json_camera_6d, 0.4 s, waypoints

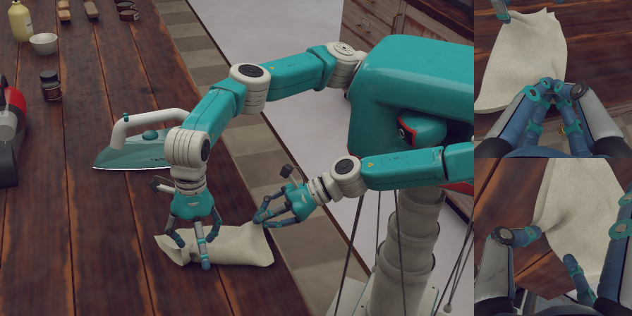R -84 165 1102, 3 86 51, 96 -17 23, 41, tips 0 -27 123, 92 0 112, 0 27 123, -96 0 108. L 51 133 1189, -87 44 21, -40 -89 21, 0, tips 0 5 124, 7 0 127, 0 -6 126, -6 0 125. Camera 819, 0 -82 -57
{"right": {"position": [-0.084, 0.165, 1.102], "rotation": [-0.282, -0.480, 0.831, 0.959, -0.165, 0.230], "gripper": 0.041, "thumb": [0.000, -0.027, 0.123], "index": [0.092, 0.000, 0.112], "middle": [0.000, 0.027, 0.123], "ring": [-0.096, 0.000, 0.108]}, "left": {"position": [0.051, 0.133, 1.189], "rotation": [-0.282, -0.096, -0.955, -0.397, -0.894, 0.207], "gripper": 0.000, "thumb": [0.000, 0.005, 0.124], "index": [0.007, 0.000, 0.127], "middle": [0.000, -0.006, 0.126], "ring": [-0.006, 0.000, 0.125]}}

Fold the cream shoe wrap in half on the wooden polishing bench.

{"right": {"position": [-0.082, 0.186, 1.118], "rotation": [-0.281, -0.480, 0.831, 0.959, -0.165, 0.229], "gripper": 0.041, "thumb": [0.000, -0.027, 0.123], "index": [0.094, 0.000, 0.110], "middle": [0.000, 0.027, 0.124], "ring": [-0.096, 0.000, 0.108]}, "left": {"position": [0.051, 0.133, 1.189], "rotation": [-0.284, -0.097, -0.954, -0.397, -0.894, 0.209], "gripper": 0.000, "thumb": [0.000, -0.008, 0.117], "index": [-0.016, 0.000, 0.112], "middle": [0.000, 0.016, 0.112], "ring": [0.015, 0.000, 0.112]}}
